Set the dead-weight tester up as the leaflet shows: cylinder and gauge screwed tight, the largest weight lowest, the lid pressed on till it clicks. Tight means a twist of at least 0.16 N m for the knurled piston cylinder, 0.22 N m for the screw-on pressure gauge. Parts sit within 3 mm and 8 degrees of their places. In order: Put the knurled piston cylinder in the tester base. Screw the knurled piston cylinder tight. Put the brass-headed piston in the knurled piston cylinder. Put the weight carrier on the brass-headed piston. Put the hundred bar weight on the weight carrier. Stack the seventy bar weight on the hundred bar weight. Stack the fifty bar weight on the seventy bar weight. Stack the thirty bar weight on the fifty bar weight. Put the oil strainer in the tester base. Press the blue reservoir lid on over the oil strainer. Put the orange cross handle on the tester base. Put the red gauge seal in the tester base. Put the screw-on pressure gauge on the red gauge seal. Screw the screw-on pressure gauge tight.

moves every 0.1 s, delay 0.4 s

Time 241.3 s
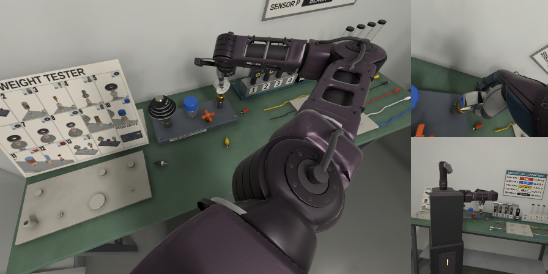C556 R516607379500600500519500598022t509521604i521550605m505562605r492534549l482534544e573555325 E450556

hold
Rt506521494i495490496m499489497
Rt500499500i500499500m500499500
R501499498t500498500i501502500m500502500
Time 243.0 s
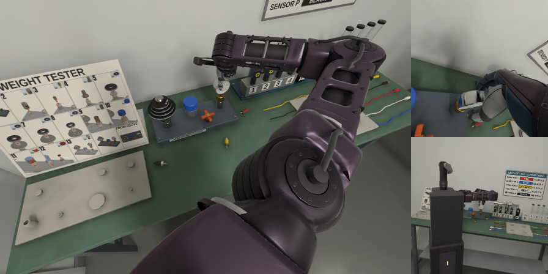C556 R517606379501600500523500597046t513510604i520568605m505569605r492534553l482533549e572555325 E450556

R498485497500501500500t500493500i500507500m500507500
R498482493e500480498
R498480488e501469496
R497478485e501466495
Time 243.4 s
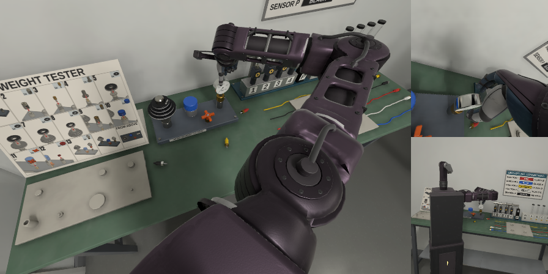C556 R517601379500600500522500598046t513510604i520568605m505569605r492534555l482533550e572553325 E450556

R496477478e502464492
R497479469e504462487
R499483466e504461484
R499487469e501465485
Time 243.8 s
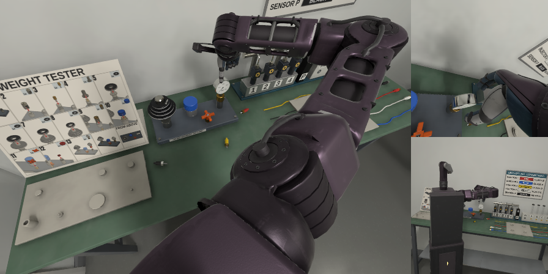C556 R517595377500600500523500597059t512503604i520575605m505575605r492534555l483533550e573546324 E450556

R499492479e500475489
R499496490
hold
hold
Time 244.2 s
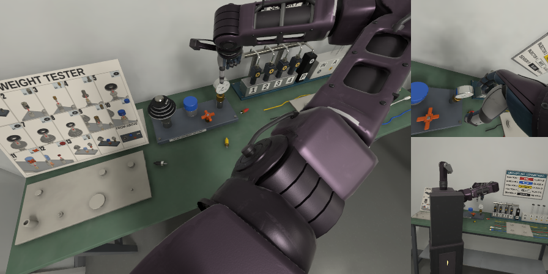C556 R516588366500600501523499597060t512503604i520575605m505576605r492534555l483533550e574532320 E450556

hold
hold
R498500499
hold
